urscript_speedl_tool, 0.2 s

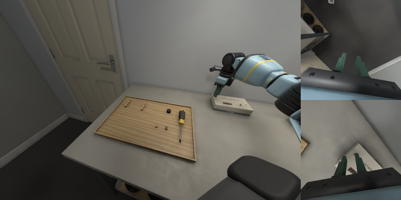R 420 343 537, -1 100 1, 75 0 67, 25. L -650 315 35, -1 100 -1, -91 -1 -42, 30. Base. Head -25 36. Camera 420, 0 59 81, 100 0 0

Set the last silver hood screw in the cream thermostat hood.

speedl(in_tool([0.044, -0.221, -0.002, 0.01, 0.00, -1.42]), a=5) # right
rq_move(191) # right
speedl(in_tool([0.000, 0.000, 0.000, 0.00, 0.00, 0.00]), a=5) # left
rq_move(185) # left
set_base([0.000, 0.000, 0.00])
set_head([0.00, 0.00])
